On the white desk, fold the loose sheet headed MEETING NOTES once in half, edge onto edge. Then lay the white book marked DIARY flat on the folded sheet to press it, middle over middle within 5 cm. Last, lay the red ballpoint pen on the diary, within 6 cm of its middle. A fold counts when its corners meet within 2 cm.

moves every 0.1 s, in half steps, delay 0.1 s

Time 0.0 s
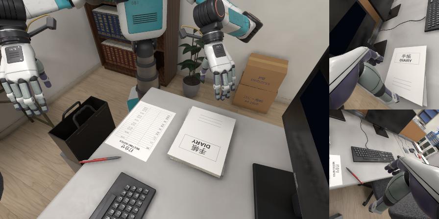C546 R416581341500600500532500405093t515490622i521603619m504605623r487605619l472601598e351554419 L536595367500600500468500595093t515510622i521397619m504395623r487394619l472398598e584578444

hold
R500492500 L500494500e496504501
R498478501e500478503 L501478502e484504501
R500462503e498460504 L500462503e478494503
R500450503e501458502 L500452503e477484502
R501448502e503464498 L500446500e476480500
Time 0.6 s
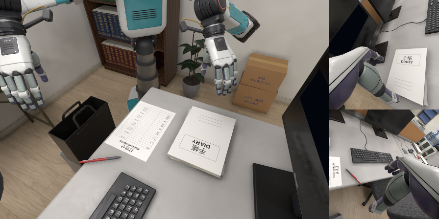C546 R416574341500600500532500405093t515490622i521603619m504605623r487605619l472601598e351549420 L536589368500600500468500595093t515510622i521397619m504395623r487394619l472398598e581577445

R500454500e503464500 L499452498e478478500
R500460500e501462502 L498460501e481478504
R500462500e501464502 L500464503e482478505
R500466500e501462502 L500466500e480482507
R500478500e500466503 L500480500e479492508
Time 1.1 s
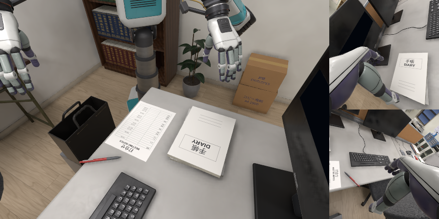C546 R416562341500600500532500405093t515490622i521603619m504605623r487605619l472601598e352539419 L536576367500600500468500595093t515510622i521397619m504395623r487394619l472398598e575571445

Le483504504
R500500500
hold
hold
hold
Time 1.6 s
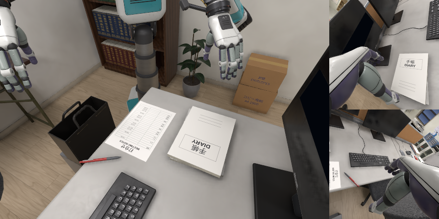C546 R416561341500600500532500405093t515490622i521603619m504605623r487605619l472601598e352535420 L536575367500600500468500595093t515510622i521397619m504395623r487394619l472398598e571571446

hold
Ri498500500m500490501r500496501
Ri497500500m500468497r500473503l501488505
Ri495500500m501444480r501446490l504462505
Rm502448469r503439468l508441489
Rm502468473r504455457l509447470
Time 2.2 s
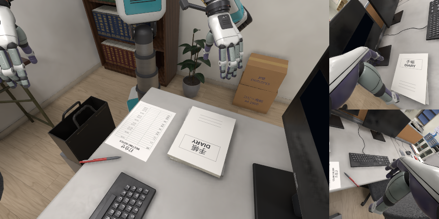C546 R416561341500600500532500405082t515490622i518603619m504571619r487576622l473586604e352535420 L536575367500600500468500595093t515510622i521397619m504395623r487394619l472398598e571571446

Rr502480472l506470471
Rm501495492r501495490l503491484
Rm500496493r500499497l502498495
R501500502l502499498
R504500502500500497500r500499497l502499497
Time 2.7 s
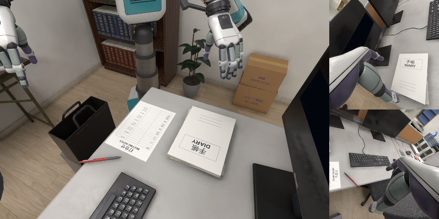C546 R416561341500600500532500405065t515490622i516603619m506538589r491532583l481533575e352535420 L536575367500600500468500595093t515510622i521397619m504395623r487394619l472398598e571571446

R512502504503502490500
R521504505507506485500r500499498l501500498 L500500500
R527504508510508479500r500500498
R537504511512510472500l501500499e500498500
R545504512516512464500l501500499e500498500
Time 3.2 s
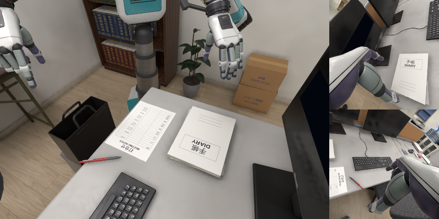C546 R421562342511599505528501404065t515490622i516603619m506536587r491531580l481532572e352536420 L536575367500600500468500595093t515510622i521397619m504395623r487394619l472398598e571571446

R552502515520516459500r500500499e502504499
R558500516527520454500e502508499
R563492517532522448500e505506494
R565486516537524445500e504504495
R564482514544528440500e503508498
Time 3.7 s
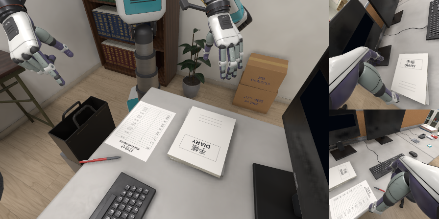C546 R438561347551583520515515402065t515490622i516603619m506536587r491531579l482532571e353537419 L536575367500600500468500595093t515510622i521397619m504395623r487394619l472398598e571571446

R561474511551532437500e503510498
R558468506557536435500e503510498
R550464499565538433500e505510497
R542464490574538431500e505512497
R532464480581540431500e505512497
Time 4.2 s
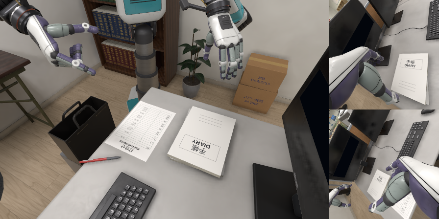C546 R456552349594524525507558419065t515490622i516603619m506536587r491531579l482532571e354539418 L536575367500600500468500595093t515510622i521397619m504395623r487394619l472398598e571571446

R521466471586540430500e505512497
R510476462591540431500e505512497
R498488452598540431500e507512495
R489498446602540429500e508512494
R483516444604540429500
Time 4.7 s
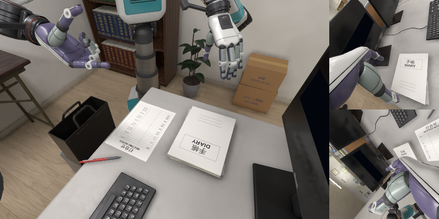C546 R461542338586457474539590481065t515490622i516603619m506536587r491531579l482532571e355543417 L536575367500600500468500595093t515510622i521397619m504395623r487394619l472398598e571571446

R475534444604540429500
R471550447604540429500
R468566454604538429500
R468576461603540431500
R478578464599546428500
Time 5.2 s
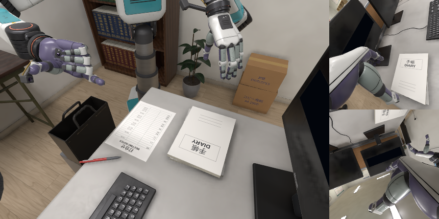C546 R452554320534478408590534525065t515490622i516603619m506536587r491531579l482532571e357547416 L536575367500600500468500595093t515510622i521397619m504395623r487394619l472398598e571571446

R494566463590550430500
R510554466576548437500e536524468
R523544474567546446500
R529542485563544454500
R525548497559542459500e541520469
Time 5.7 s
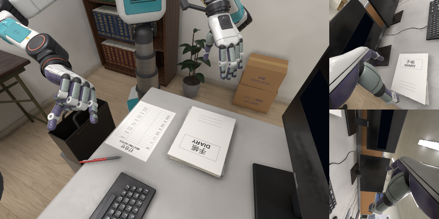C546 R450574310499548412592466480065t515490622i516603619m506536587r491531579l482532571e365553409 L536575367500600500468500595093t515510622i521397619m504395623r487394619l472398598e571571446

R510558508557544463500e533516477
R489570515558546467500
R470580521555548471500
R463580528552548476500
R467574533545544481500
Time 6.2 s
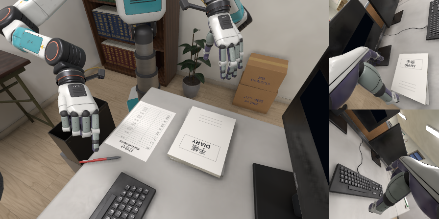C546 R450594314493589455557466425065t515490622i516603619m506536587r491531579l482532571e373559405 L536575367500600500468500595093t515510622i521397619m504395623r487394619l472398598e571571446

R471562532539540485500
R476552532532534487500
R481542528528528491500
R486532525523522494500
R491522519517516496500
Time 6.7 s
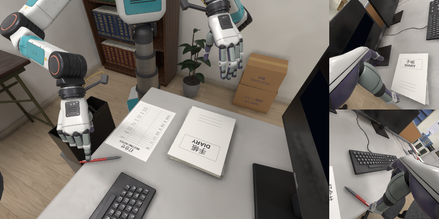C546 R442612324498600492521492403065t515490622i516603619m506536587r491531579l482532571e375564407 L536575367500600500468500595093t515510622i521397619m504395623r487394619l472398598e571571446

R494512512509510499500
R496504505504506499500
hold
R500500500
hold
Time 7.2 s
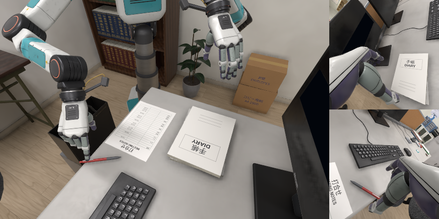C546 R441615327500600500512500401065t515490622i516603619m506536587r491531579l482532571e375565407 L536575367500600500468500595093t515510622i521397619m504395623r487394619l472398598e571571446

hold
R500506500t500504500i500497501
R501518502t500508500i499494502
R500534503t500510500i499491503
R500544503498498501500t500510499i499490502
R500542500t500510496i500490497
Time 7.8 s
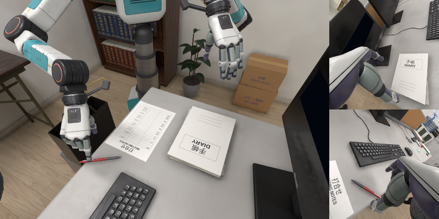C546 R441620327500600501512501401054t515497622i515597620m506536587r491531579l482532571e376567408 L536575367500600500468500595093t515510622i521397619m504395623r487394619l472398598e571571446

R500536500t500511489i500490491
R500522500t500510487i500491488
Rt500507490i500496493
R500500503t500504495i501496493
Rt500506499i501494499m500500499r500499498l501500499
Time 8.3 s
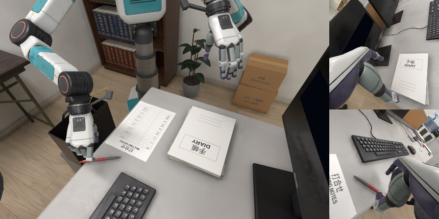C546 R441628327499600500513500401031t515514609i515582611m506536587r491531579l482532571e378570409 L536575367500600500468500595093t515510622i521397619m504395623r487394619l472398598e571571446

R500498500t500501499i500499498m500500501r500500499l501500500
Ri500501498
Ri500502498m500500501
R500498500
hold
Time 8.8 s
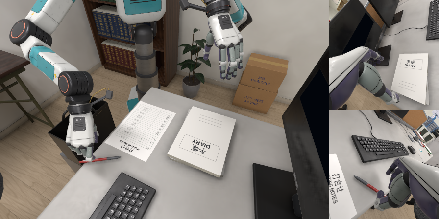C546 R441628327499600500513500401027t515516607i516580607m506536587r491531578l482532571e378570409 L536575367500600500468500595093t515510622i521397619m504395623r487394619l472398598e571571446

hold
R500530500t501502499i501498498
R500560500499498498500t501505498i501495498
R499566498
R499554498500498500500t501504498i500496500
R500544500t501504498i500495500
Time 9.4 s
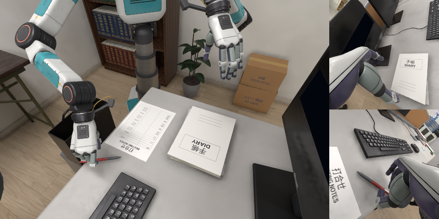C546 R441638327500600500514500401021t516520605i517576605m506536587r491531578l482532571e380574410 L536575367500600500468500595093t515510622i521397619m504395623r487394619l472398598e571571446

R501534502t501504499
R498518501t501505500i501495500
Ri501495500
R500504503t500503500
Ri500496500
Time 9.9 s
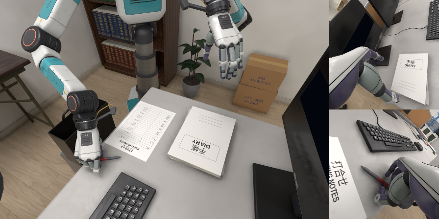C546 R441645327500600499514499401012t518526604i518570605m506536587r491531578l482532571e383577411 L536575367500600500468500595093t515510622i521397619m504395623r487394619l472398598e571571446

Rt500502500i500496500
Rt500502500i500496500
Rt500503500i500496500
Rt500503500i500496500
Rt500503500i500496500
